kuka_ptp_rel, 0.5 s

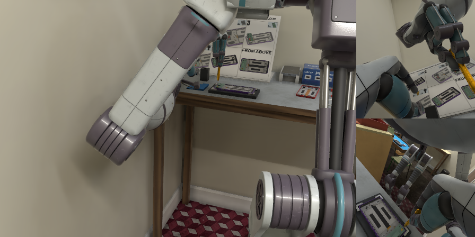R joints 108 -14 -97 54 -59 109 60, 590 262 939, -8 -10 -99, -97 -22 9, 0, tips 22 50 153, 25 67 154, 9 56 79. L joints 10 34 3 111 21 11 26, 673 355 903, 88 -31 -36, -41 -10 -91, 12, tips 22 -35 154, 23 -82 155, 9 -54 92. Torso joints 462. Base. Camera -817 214 1254, 92 13 -37, 15 -99 3

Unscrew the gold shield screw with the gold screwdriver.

R: PTP_REL {A1 1.05, A2 -3.29, A3 -2.41, A4 -0.68, A5 -4.92, A6 5.77, A7 -14.21}
L: PTP_REL {A1 0.01, A2 -0.03, A3 -0.01, A4 0.04, A5 -0.02, A6 -0.05, A7 -0.03}
L: GRIP(12.8)
